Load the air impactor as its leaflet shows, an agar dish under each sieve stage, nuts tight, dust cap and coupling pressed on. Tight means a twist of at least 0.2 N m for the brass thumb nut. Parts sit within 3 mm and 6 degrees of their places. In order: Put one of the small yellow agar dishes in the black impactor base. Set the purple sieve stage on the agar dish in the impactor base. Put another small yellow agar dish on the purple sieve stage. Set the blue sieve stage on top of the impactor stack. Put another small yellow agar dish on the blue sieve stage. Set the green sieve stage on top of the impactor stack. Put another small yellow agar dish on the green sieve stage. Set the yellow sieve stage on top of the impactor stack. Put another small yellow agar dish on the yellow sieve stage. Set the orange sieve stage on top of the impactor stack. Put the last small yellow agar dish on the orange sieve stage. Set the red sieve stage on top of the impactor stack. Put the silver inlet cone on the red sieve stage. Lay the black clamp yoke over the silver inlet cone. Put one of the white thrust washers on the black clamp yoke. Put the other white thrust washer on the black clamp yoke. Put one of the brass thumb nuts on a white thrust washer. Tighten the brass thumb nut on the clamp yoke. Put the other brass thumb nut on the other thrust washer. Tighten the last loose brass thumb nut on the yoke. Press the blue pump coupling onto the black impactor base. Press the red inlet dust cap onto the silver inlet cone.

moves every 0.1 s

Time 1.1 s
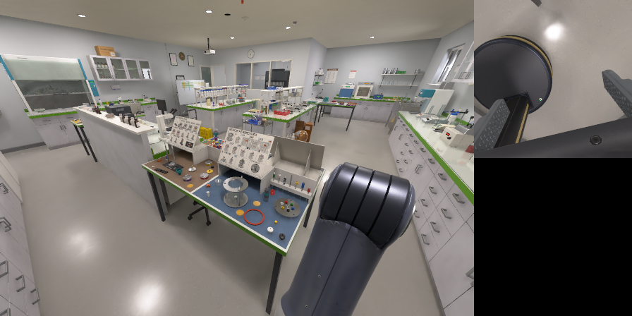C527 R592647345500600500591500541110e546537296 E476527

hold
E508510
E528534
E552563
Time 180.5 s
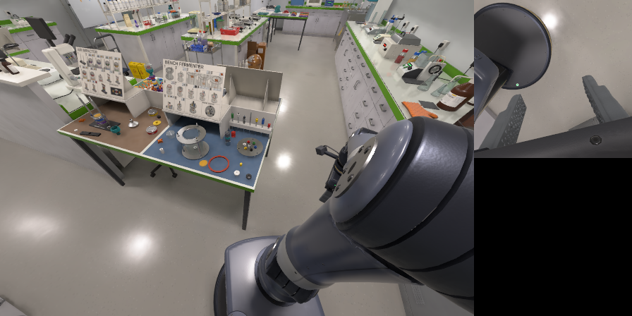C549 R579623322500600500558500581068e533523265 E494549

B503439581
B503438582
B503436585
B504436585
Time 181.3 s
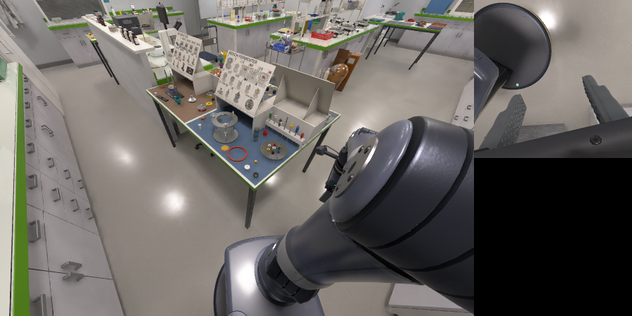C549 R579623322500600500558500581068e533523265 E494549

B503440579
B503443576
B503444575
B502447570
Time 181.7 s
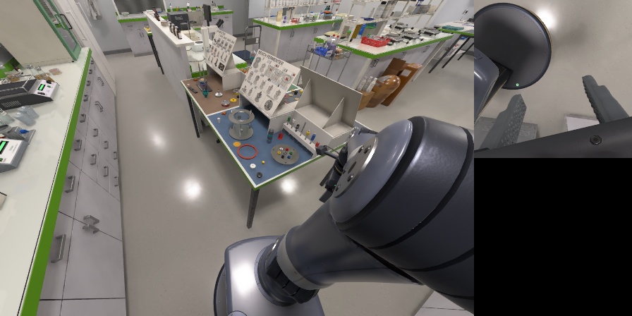C549 R579623322500600500558500581068e533523265 E494549

B501451565
B501455561
B502457557
B501461551
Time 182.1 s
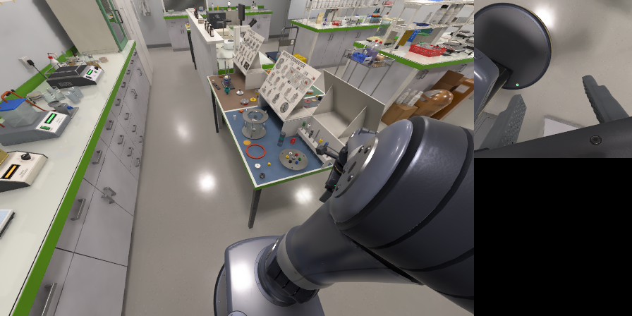C549 R579623322500600500558500581068e533523265 E494549

B501466545
B500471540
B500476532
B500480526
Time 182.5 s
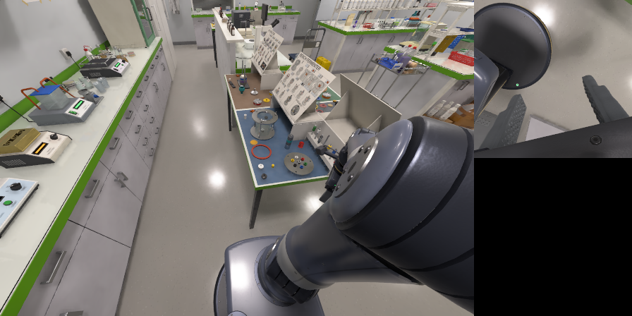C549 R579623322500600500558500581068e533523265 E494549

B500485520
B500490514
B500495506
B500497502
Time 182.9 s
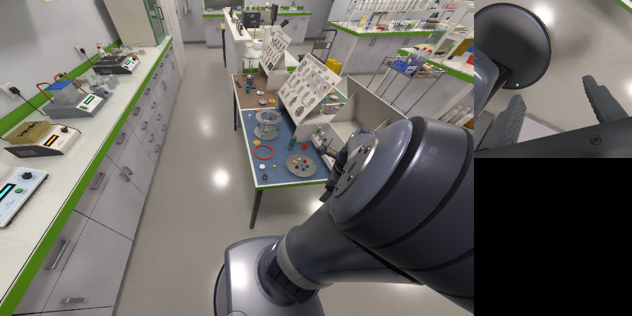C549 R579623322500600500558500581068e533523265 E494549

B500495500
B500491500
B500486499
B500481500
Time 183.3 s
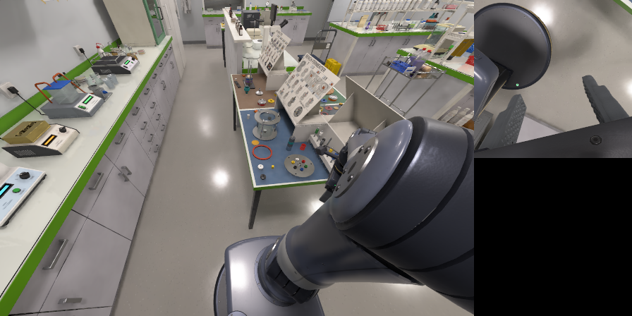C549 R579623322500600500558500581068e533523265 E494549

B500476500
B500471500
B500468500
B500464500
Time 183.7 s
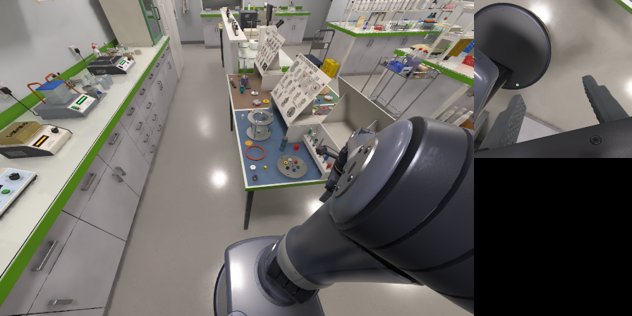C549 R579623322500600500558500581068e533523265 E494549

B500459500
B500455500
B500451500
B500449500
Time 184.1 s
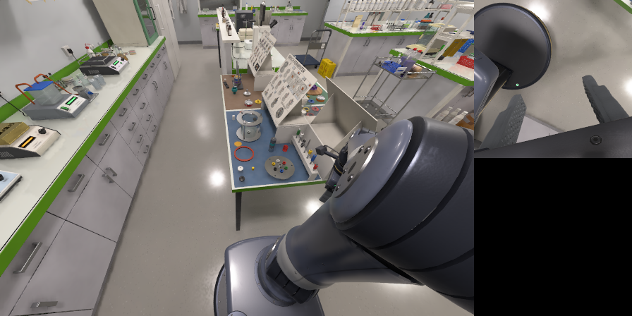C549 R579623322500600500558500581068e533523265 E494549

B500445500
B500442500
B500439500
B500436500
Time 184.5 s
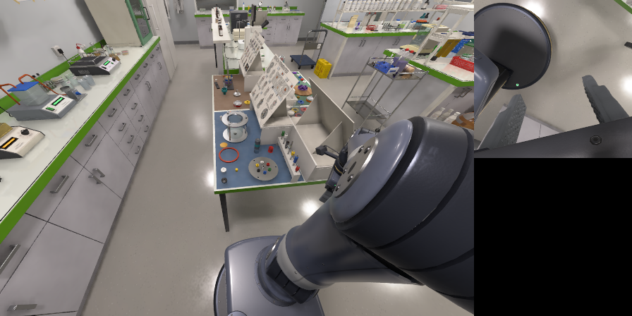C549 R579623322500600500558500581068e533523265 E494549

B500434500
B500432500
B500430500
B500428500
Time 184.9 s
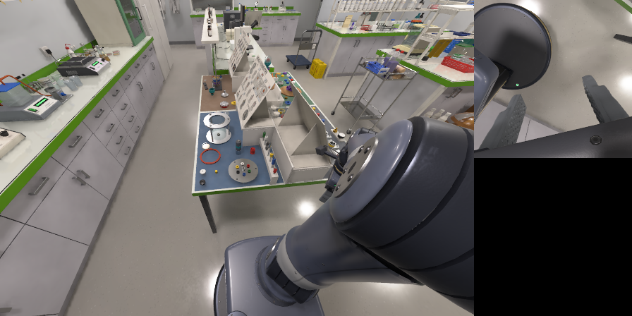C549 R579623322500600500558500581068e537523265 E494549

B500427500
B500427500
B500426500
B500424500
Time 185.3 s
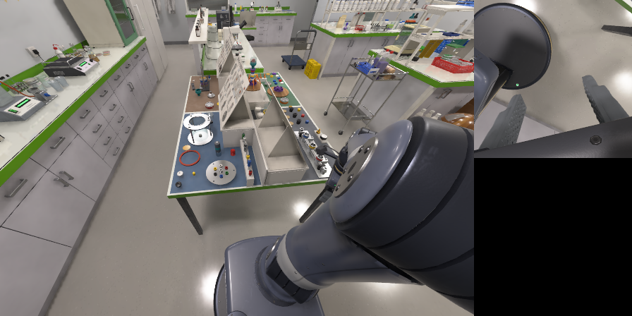C549 R579623322500600500558500581068e533523265 E494549

B500425500
B500425500
B500426500
B500427500
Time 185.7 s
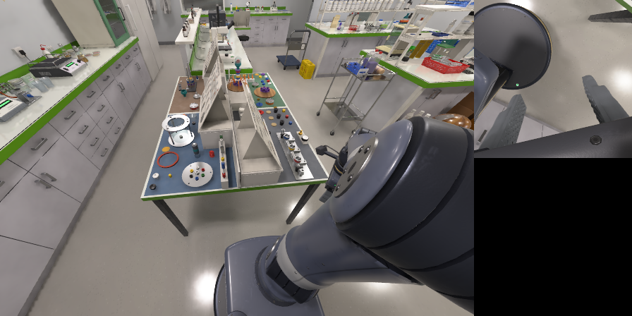C549 R579623322500600500558500581068e533523265 E494549

B500428500
B500428500
B500430500
B500432500
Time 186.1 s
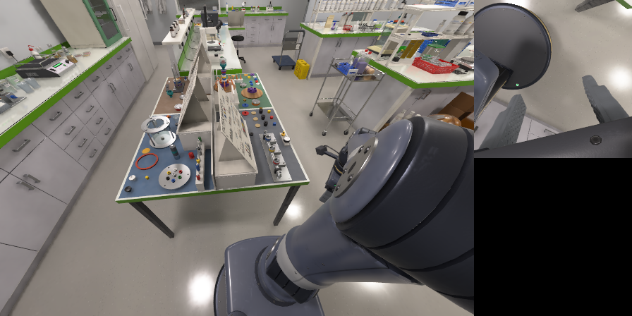C549 R579623322500600500558500581068e533523265 E494549

B500434500
B500437500
B500440500
B500442500
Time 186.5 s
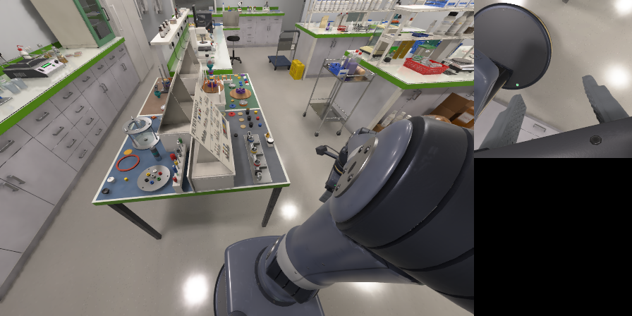C549 R579623322500600500558500581068e533523265 E494549

B500445500
B500449500
B500453500
B500456500
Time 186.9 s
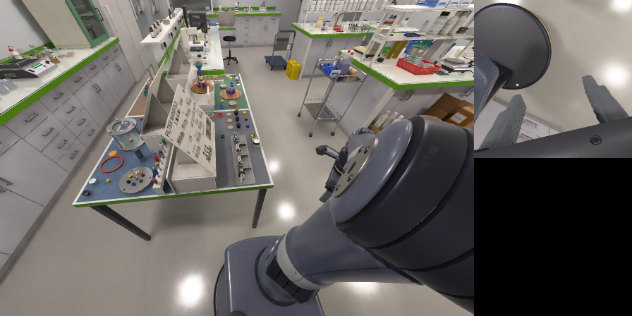C549 R579623322500600500558500581068e533523265 E494549

B500460500
B500464500
B500468500
B500473500
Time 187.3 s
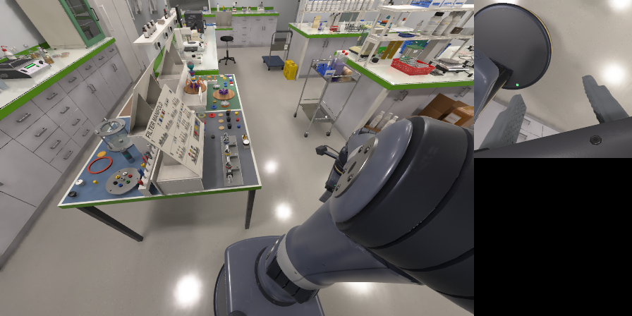C549 R579623322500600500558500581068e533523265 E494549

B500478500
B500481500
B500486500
B500491500
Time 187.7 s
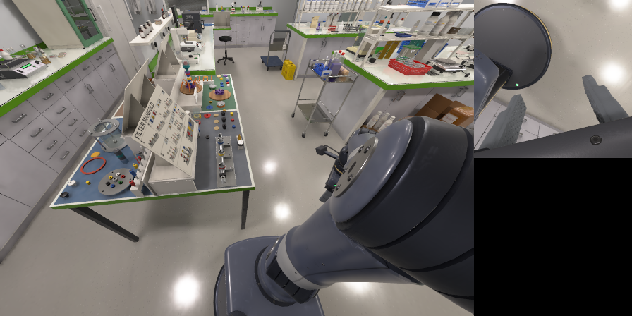C549 R579624322500600500558500581068e533523265 E494549

hold
B500497502
B500495507
B500490514
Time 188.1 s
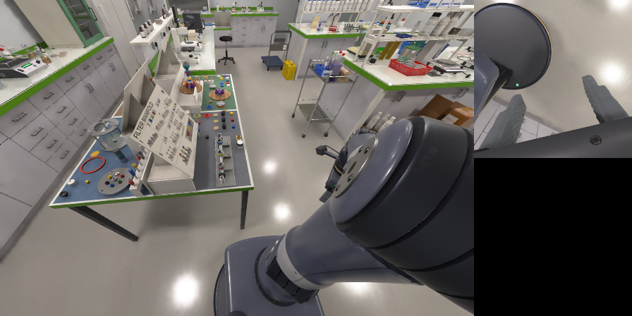C549 R579623322500600500558500581068e533523265 E494549

B500484521
B501479527
B502474534
B502469541
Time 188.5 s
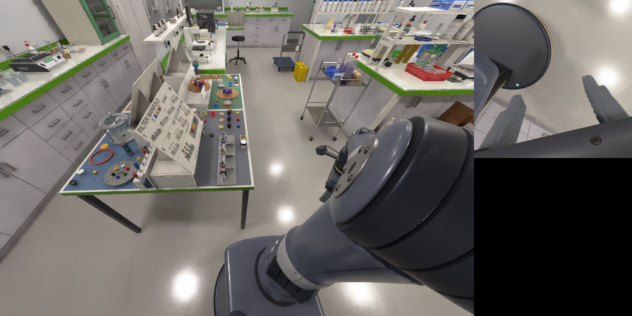C549 R579623322500600500558500581068e533523265 E494549

B502466546
B503461552
B503457557
B503454561
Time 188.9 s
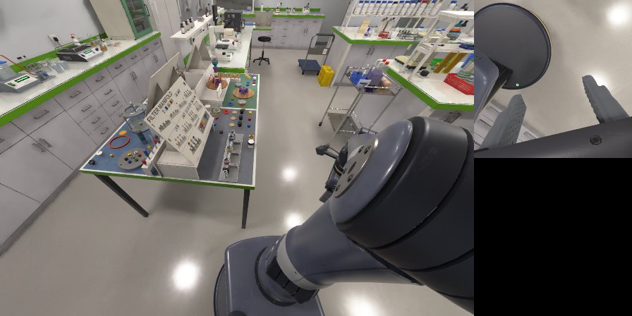C549 R579623322500600500558500581068e533523265 E494549

B504451566
B505447571
R501500501 B505444574
B505442577
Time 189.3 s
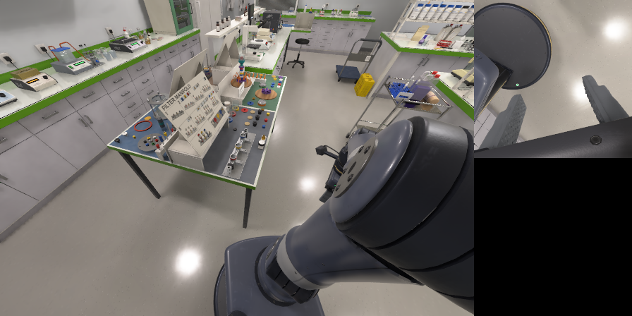C549 R579623322500600500558500581068e533523265 E494549

B506441579
B506439582
B506438584
B506436585
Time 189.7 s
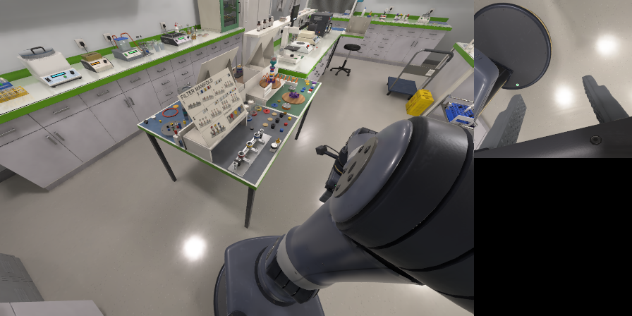C549 R579623322500600500558500581068e533523265 E494549

B507437584
B507437584
B506438583
B506439582
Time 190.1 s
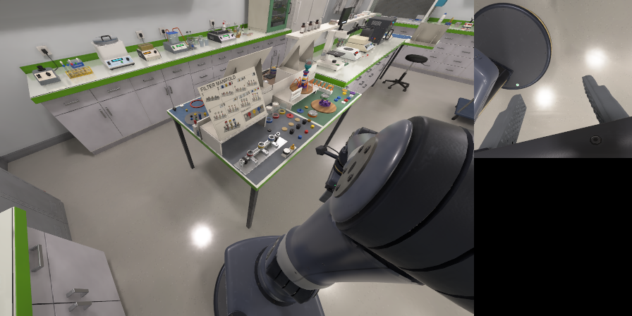C549 R579623322500600500558500581068e533523265 E494549

B506439581
B505441579
B505443576
B505446572
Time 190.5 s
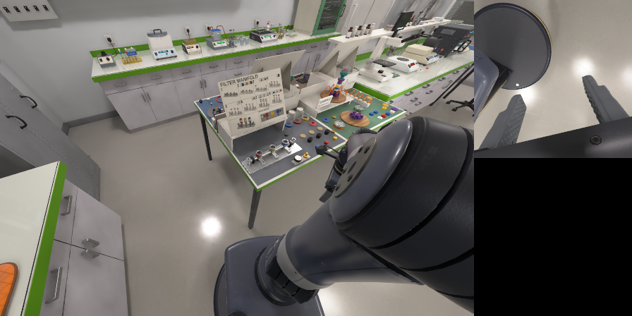C549 R579623322500600500558500581068e533523265 E494549

B505450567
B504452564
B503456559
B503459554
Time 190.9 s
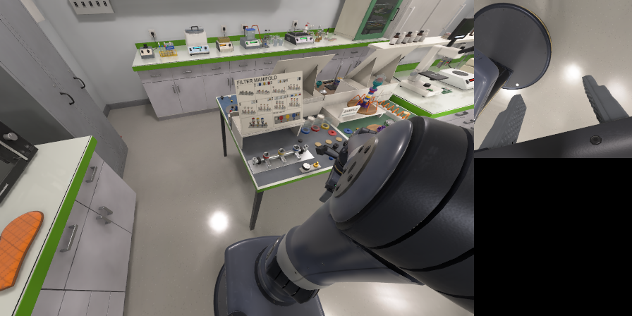C549 R579623322500600500558500581068e533523265 E494549

B503464548
B502468543
B501473537
B501477530
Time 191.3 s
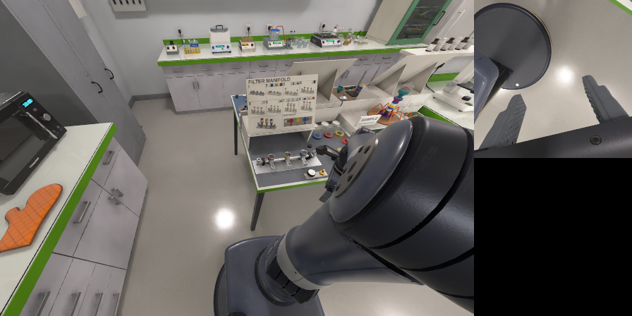C549 R579623322500600500558500581068e533523265 E494549

B501482524
B501487517
B500493510
hold
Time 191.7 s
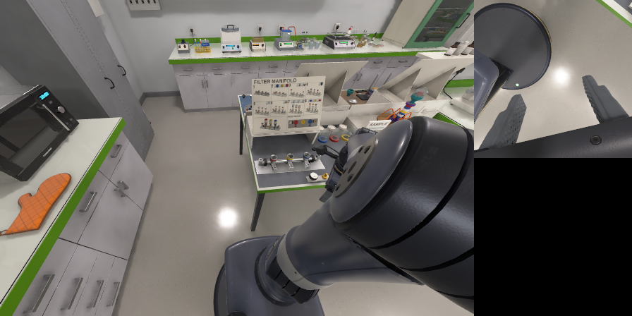C549 R579623322500600500558500581068e533523264 E494549

hold
hold
hold
hold
B500498500
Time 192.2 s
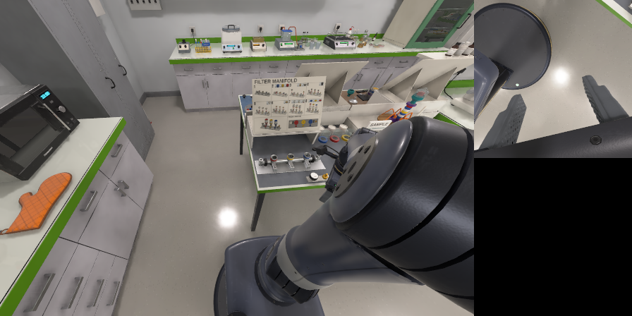C549 R579623322500600500558500581068e533523265 E494549

B501494500
B502489500
B502483500
B503476500
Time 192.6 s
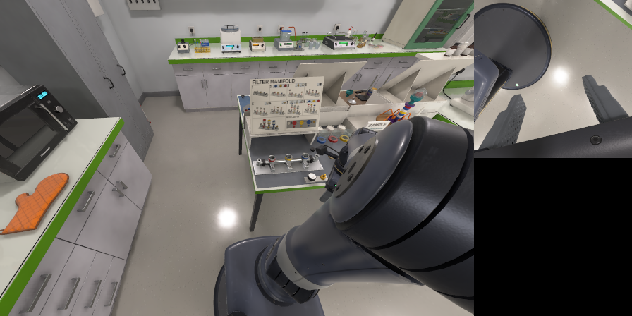C549 R579623322500600500558500581068e535523265 E494549

B503470500
B504465500
B505460500
B506456500
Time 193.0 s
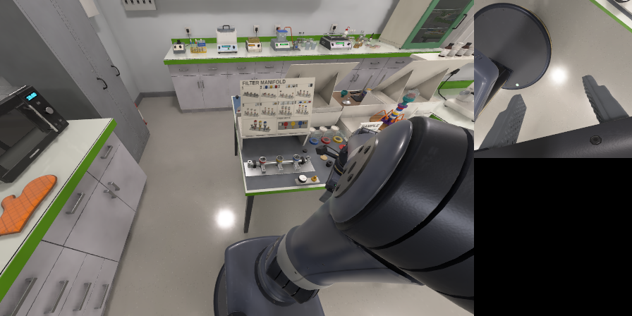C549 R579623322500600500558500581068e534523265 E494549

B506451500
B506447499
B507442499
B508439500
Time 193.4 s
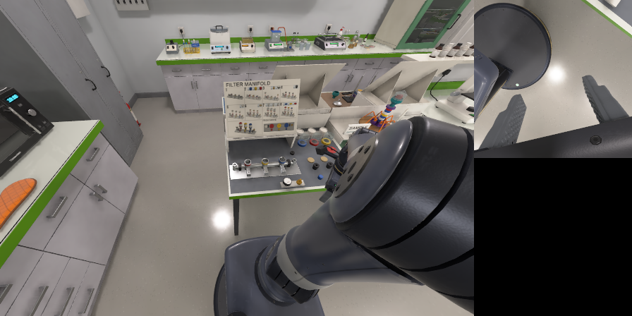C549 R579623322500600500558500581068e533523265 E494549

B508436500
B508432500
B508431500
B508430500
